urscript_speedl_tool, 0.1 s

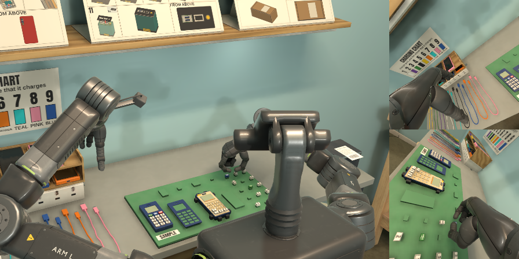R 183 815 1259, 3 100 0, -99 2 -15, 1, tips 17 35 107, 18 59 108, 6 44 75, -10 41 66, -22 39 59. L -214 561 916, 0 100 0, 49 0 -87, 96, tips 15 12 123, 21 -106 124, 4 -106 125, -13 -107 122, -28 -104 102. Base. Camera 864, 3 46 89, 100 -6 0

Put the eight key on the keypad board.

speedl(in_tool([-0.085, -0.061, 0.050, -0.10, 0.00, -0.69]), a=5) # right
rq_move(251) # right
set_thumb([0.000, 0.000, 0.000]) # right
set_index([0.000, 0.000, 0.000]) # right
set_middle([0.000, 0.000, 0.000]) # right
set_ring([0.000, 0.000, 0.000]) # right
set_little([0.000, 0.000, 0.000]) # right
speedl(in_tool([0.000, 0.000, 0.000, 0.00, 0.00, 0.00]), a=5) # left
rq_move(0) # left
set_thumb([0.000, 0.000, 0.000]) # left
set_index([0.000, 0.000, 0.000]) # left
set_middle([0.000, 0.000, 0.000]) # left
set_ring([0.000, 0.000, 0.000]) # left
set_little([0.000, 0.000, 0.000]) # left
set_base([0.000, 0.000, 0.00])
